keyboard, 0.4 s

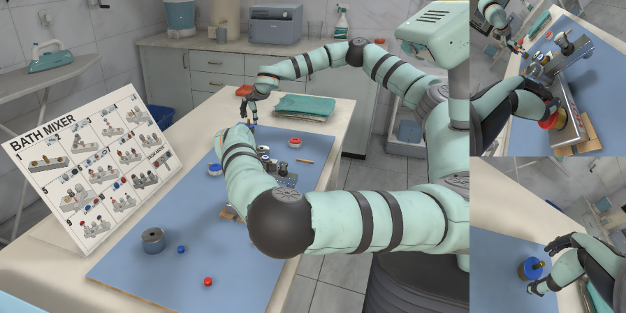R 41 518 1183, 0 100 0, -50 0 87, 61, tips 12 2 105, 20 76 106, 6 76 105. L 13 514 731, -1 100 0, -11 0 -99, 2, tips 29 -42 98, 20 -53 104, 5 -59 106. Base. Camera 587, -1 50 87, 100 3 0

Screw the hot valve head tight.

L> a1 f1 s1 e27 x2 thumb 0 -2 0 index -1 5 -1 middle 0 3 0
